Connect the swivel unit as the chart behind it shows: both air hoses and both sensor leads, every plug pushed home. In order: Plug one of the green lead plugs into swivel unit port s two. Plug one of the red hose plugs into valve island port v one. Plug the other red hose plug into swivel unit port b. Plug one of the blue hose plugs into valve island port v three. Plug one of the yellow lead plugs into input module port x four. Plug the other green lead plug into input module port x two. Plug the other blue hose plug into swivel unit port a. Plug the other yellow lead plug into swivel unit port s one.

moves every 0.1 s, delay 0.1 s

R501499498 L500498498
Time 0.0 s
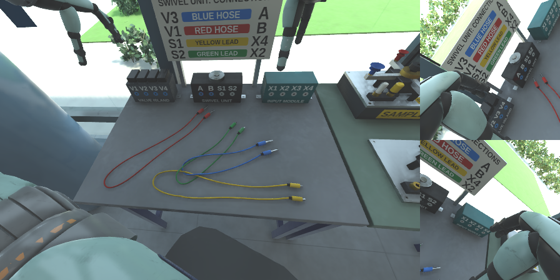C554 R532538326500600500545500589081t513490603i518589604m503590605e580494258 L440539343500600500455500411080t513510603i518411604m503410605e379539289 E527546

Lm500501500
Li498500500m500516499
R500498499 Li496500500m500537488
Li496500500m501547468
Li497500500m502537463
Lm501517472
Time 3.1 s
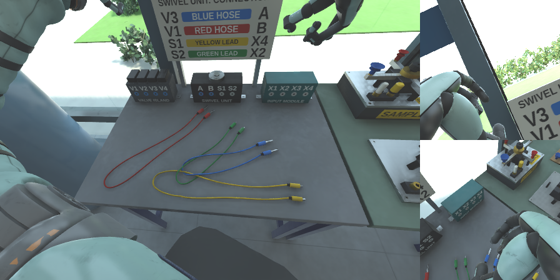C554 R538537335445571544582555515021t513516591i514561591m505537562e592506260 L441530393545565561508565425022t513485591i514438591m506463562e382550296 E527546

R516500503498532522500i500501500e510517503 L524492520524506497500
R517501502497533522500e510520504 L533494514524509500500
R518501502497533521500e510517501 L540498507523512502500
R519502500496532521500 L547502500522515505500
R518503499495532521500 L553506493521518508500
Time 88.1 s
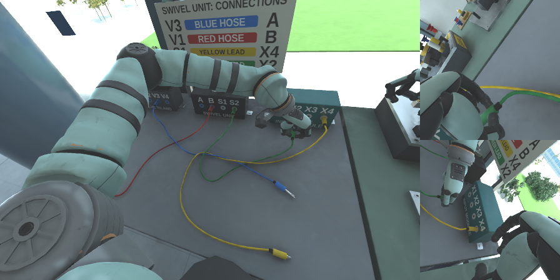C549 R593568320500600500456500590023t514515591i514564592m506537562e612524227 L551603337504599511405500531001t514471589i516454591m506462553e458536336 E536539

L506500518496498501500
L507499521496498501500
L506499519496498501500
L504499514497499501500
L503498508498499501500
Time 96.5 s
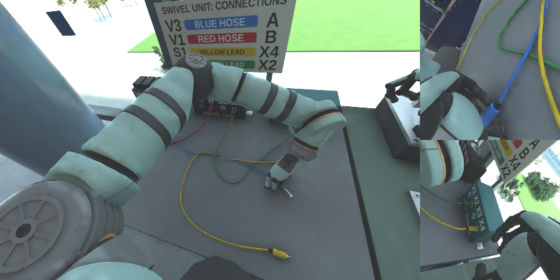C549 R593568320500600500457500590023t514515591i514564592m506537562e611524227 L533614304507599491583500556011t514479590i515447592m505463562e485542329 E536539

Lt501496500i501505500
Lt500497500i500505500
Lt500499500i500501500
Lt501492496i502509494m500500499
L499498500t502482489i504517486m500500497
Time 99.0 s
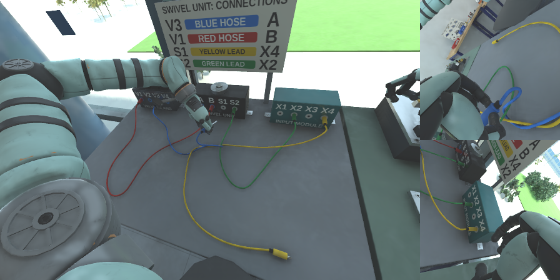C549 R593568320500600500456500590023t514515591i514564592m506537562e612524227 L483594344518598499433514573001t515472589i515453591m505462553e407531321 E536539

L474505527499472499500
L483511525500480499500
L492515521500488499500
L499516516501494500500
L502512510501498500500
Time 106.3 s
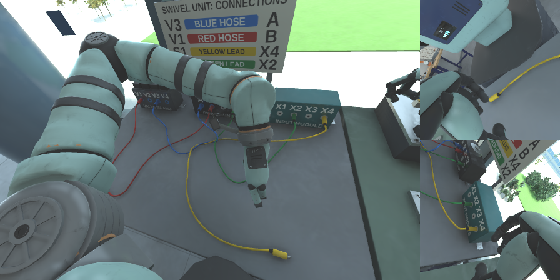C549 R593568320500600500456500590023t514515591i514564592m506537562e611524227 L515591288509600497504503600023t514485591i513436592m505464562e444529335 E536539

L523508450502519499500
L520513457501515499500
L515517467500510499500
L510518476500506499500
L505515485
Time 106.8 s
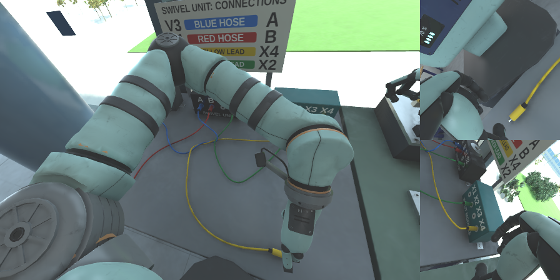C548 R593568320500600500457500590023t514515591i514564592m506537562e611524227 L525598266508600498532500595023t514485591i513436592m505464562e476533332 E536539

L503510492
L501504496
hold
hold
hold
hold
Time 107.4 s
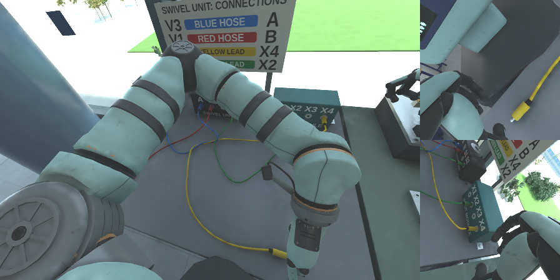C549 R593568320500600500456500590023t514515591i514564592m506537562e611524227 L527602263508600497533500594023t514485591i513436592m505464562e482536330 E536539

hold
L498499500
hold
L498499500
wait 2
L495506500t500497500i500503500
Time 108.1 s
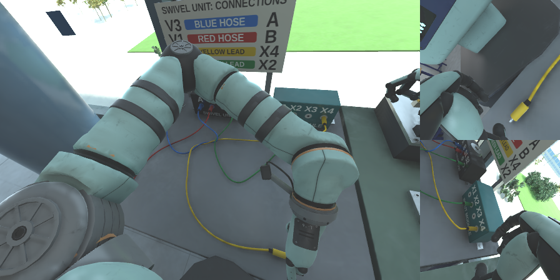C549 R593568320500600500456500590023t514515591i514564592m506537562e611524227 L526602263508600497533500594023t514485591i513436592m505464562e481536331 E536539

L490514501500500501500t501495500i501505500
L488519502i501505500
L489522502501499501500t500497500i501505500
L493518501t500498500i501505500
L497512500500500500500t500498500i500505500
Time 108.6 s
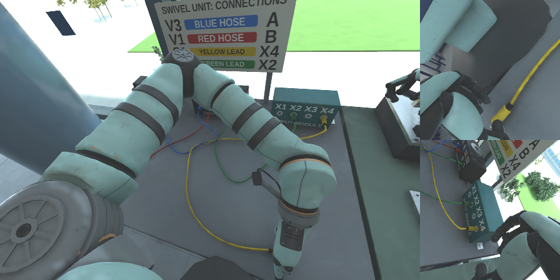C549 R593568320500600500456500590023t514515591i514564592m506537562e611524227 L522610264507600498532500595016t514481591i514441592m505464562e480541332 E536539

L499506500t500498500i500505500
Lt500497500i500505500
Lt501497500i501505500
Lt501496500i501505500
Lt501496500i501505500
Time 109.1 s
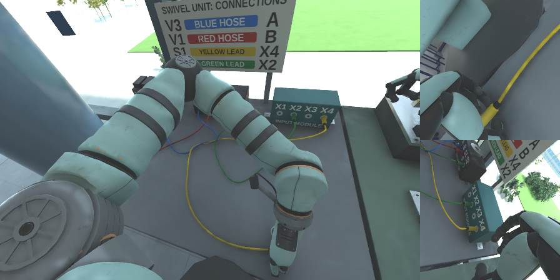C549 R593568320500600500456500590023t514515591i514564592m506537562e611524227 L522614264507600498532500595008t514477591i515449592m505464562e480543332 E536539

Lt500496500i500505500
Lt500498500i500501500
L499498499t500493496i501507496m500500499
L499495499t501485491i503514490m500500497
L499489499t503480486i505519484
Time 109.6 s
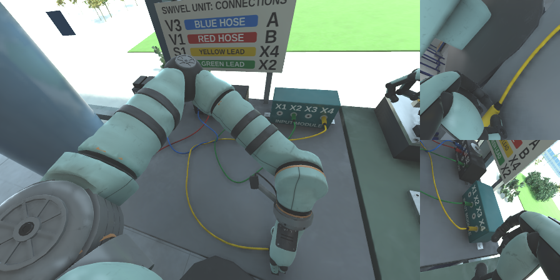C549 R593568320500600500456500590023t514515591i514564592m506537562e611524227 L522614264507600498532500595003t515474591i515452592m505464562e480543332 E536539

L499480499t503481488i505518486m500500497
L499473501t503480489i505520486m500500497
L496471507500496500500
L493472514500492500500m500500497
L488478527501485500500i505520484e459483508
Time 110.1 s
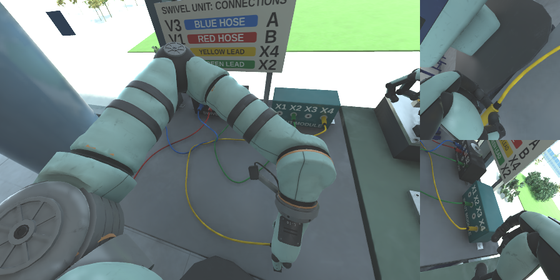C548 R593568320500600500456500590023t514515591i514564592m506537562e611524227 L521603266507600498530500595000t515471589i516454591m505464557e476536333 E536539

L484485539501479499500e444485508
L480491548501474499500m500500498e434492505
L478496554502470500500e432495499
L478497556502469500500
L477497556502469500500m500499499
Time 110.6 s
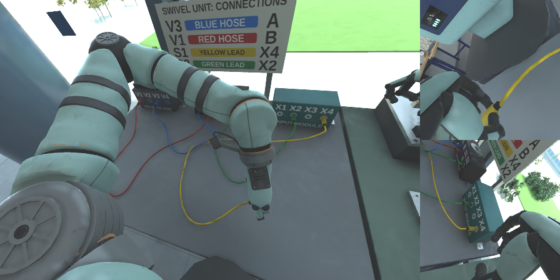C548 R593568320500600500457500590023t514515591i514564592m506537562e612524227 L513596289508600503487498599000t514471590i516454592m505464554e444530335 E536539

L478496556503469500500
L478496556503469501500
L478497557503469501500
L479497557503469501500
L480497556503470501500
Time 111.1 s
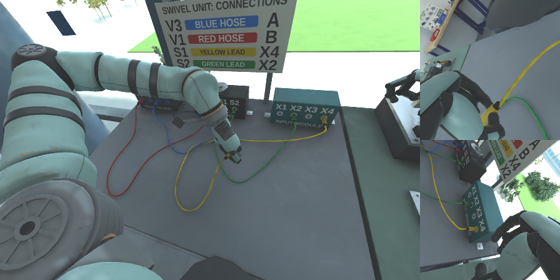C549 R593568320500600500456500590023t514515591i514564592m506537562e612524227 L500595320504599511434495575000t514471590i516454592m505463553e416528326 E536539

L481499555503471501500
L485505549502476501500
L491510542502482501500
L497515532502489501500
L502517522501495501500
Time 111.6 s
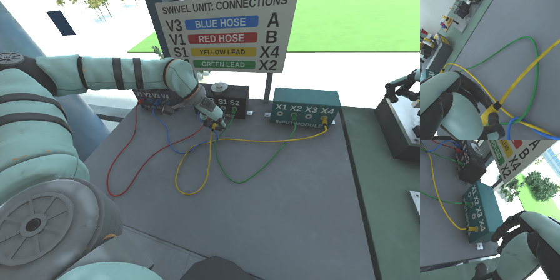C549 R593568320500600500457500590023t514515591i514564592m506537562e612524227 L491597349497599513407492535000t514471590i516454592m505463553e410529322 E536539

L503513513501498500500
L503508506e509502506
L502504501
hold
hold
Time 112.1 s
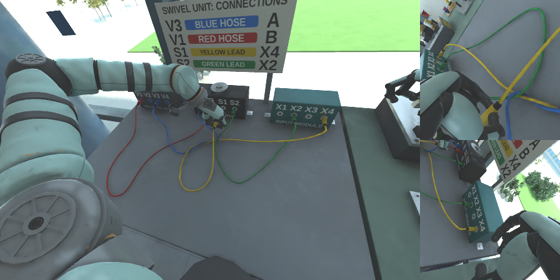C549 R593568320500600500457500590023t514515591i514564592m506537562e612524227 L492604356496599514405492530000t514471590i516454592m505463553e413531325 E536539

hold
hold
hold
L501497499
hold
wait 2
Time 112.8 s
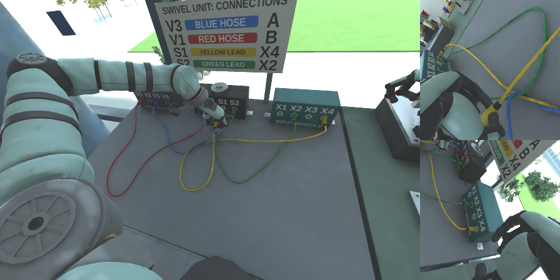C549 R593568320500600500456500590023t514515591i514564592m506537562e612524227 L492604356496599514405492530000t514471590i516454592m505463553e414531325 E536539

L502498502
L503498506499500501500t503481490i505520483
L505498512498500501500
L507499518498500501500
L508499520497500501500
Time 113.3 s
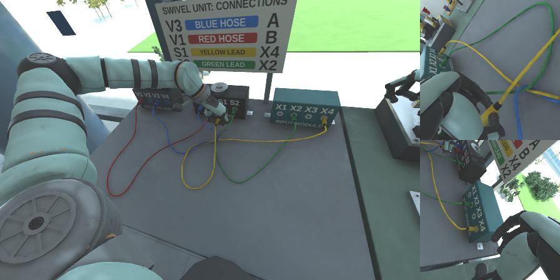C548 R593568320500600500457500590023t514515591i514564592m506537562e612524227 L494604361495599512405491531001t514471590i516454592m505463553e417532327 E536539

L508498520
L506498517499500500500
L505498513
L504498510
L503498508502502500500
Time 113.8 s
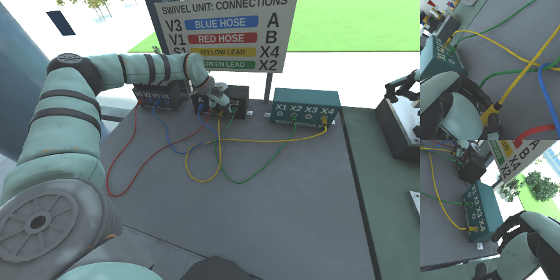C549 R593568320500600500457500590023t514515591i514564592m506537562e612524227 L497604370494600508405492531001t514472590i516454591m505463553e425535331 E536539

L502498507503505500500
L502498506503507499500
L502498506503508499500
L502498506502508499500
L502498507501505500500
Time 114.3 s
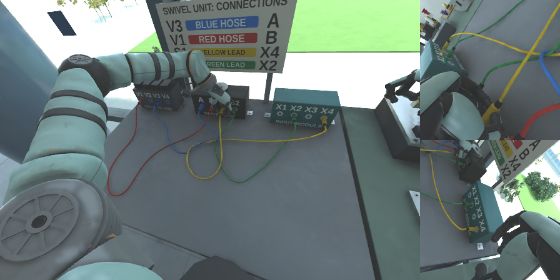C548 R593568321500600500457500590023t514515591i514564592m506537562e612524228 L498604375497599513409492541001t516472590i516454591m505463553e429537334 E536539

L502499508501503500500
L502499506
L501498505
L500499505
L499499505500499500500
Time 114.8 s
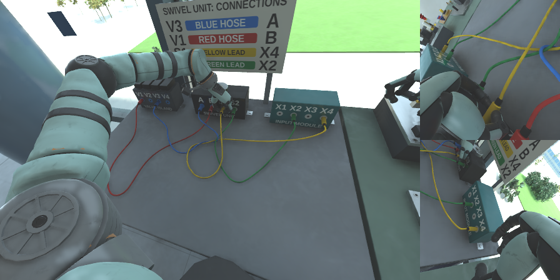C548 R593568321500600500457500590023t514515591i514564592m506537562e612525228 L499604376497599513411492545000t519471590i516454591m505463553e431538335 E536539

L499499502500495500500
L499499499500491500500t499480487i504520485
L499499497500490500500
L500498496500492500500
L500498497
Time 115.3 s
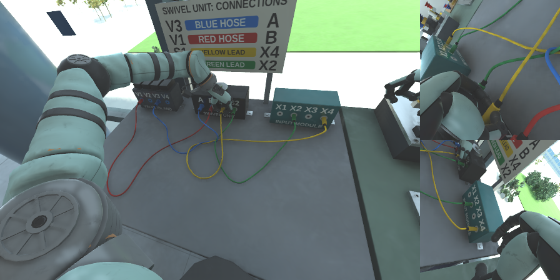C548 R593568321500600500456500590023t514515591i514564592m506537562e612525227 L499604375496599513406491534001t517471590i516454591m505463553e428536333 E536539

hold
hold
Lt501489494i502511493
Lt501500500i500501500
Lt500501500i500499500
Lt500501500i500499500
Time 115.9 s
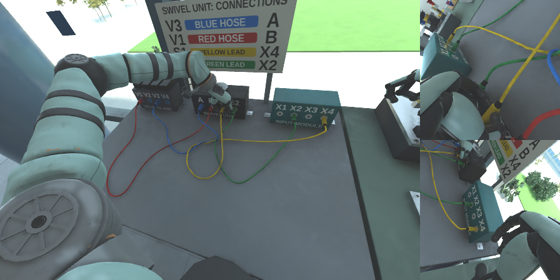C549 R593568320500600500456500590023t514515591i514564592m506537562e612524227 L498604374495599513406492532003t517473590i516453592m505463553e427536332 E536539

L500495498t500501499i500498499
L500491497t500502499i500498499
L498483493t499507500i499491499m500501503
L497476489t498505501i499492500m500501506
L498470483t498501501i499495500m500501506
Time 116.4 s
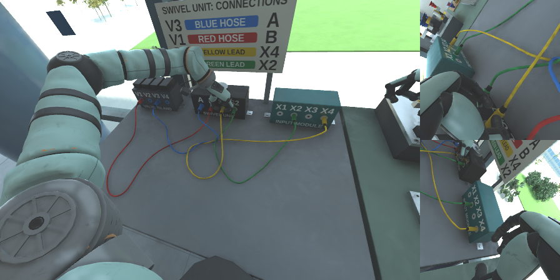C549 R593568320500600500456500590023t514515591i514564592m506537562e612524227 L498599373495599513406491532010t516478590i515447591m505463555e426534331 E536539

L501465477499501500500m500500505
L508462473497502500500m500500504
L517462471496502499500e505485498
L528463472495502498500
L534465474494503498500
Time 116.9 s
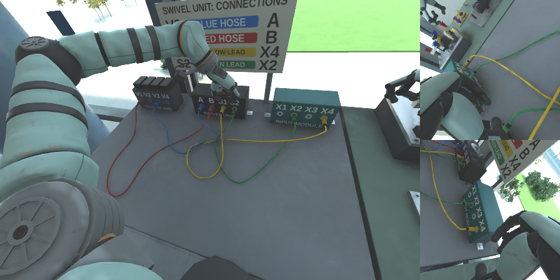C549 R593568320500600500456500590023t514515591i514564592m506537562e612524227 L503580360497600509406494535011t514477591i514444591m505464562e422526328 E536539

L533469478494503499500
L528474482495503499500
L520481487496502498500
L512488491
L505494495
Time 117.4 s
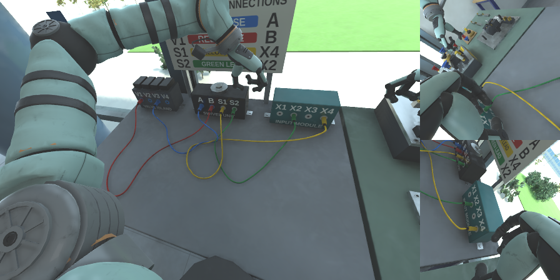C549 R593568320500600500456500590023t514515591i514564592m506537562e611524227 L518567350499600500408499539011t514477591i514444591m505464562e431522330 E536539

hold
hold
hold
hold
hold
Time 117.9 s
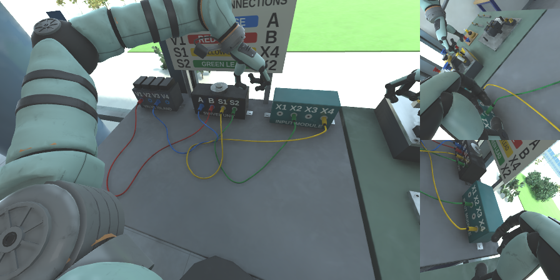C549 R593568320500600500457500590023t514515591i514564592m506537562e612524227 L519566350500600500408500539011t514477591i514444591m505464562e432521330 E536539

hold
hold
hold
hold
hold
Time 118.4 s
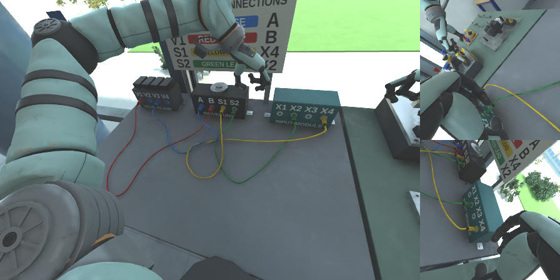C549 R593568320500600500456500590023t514515591i514564592m506537562e612524227 L519566350500600500408500539011t514477591i514444591m505464562e432521330 E536539

done
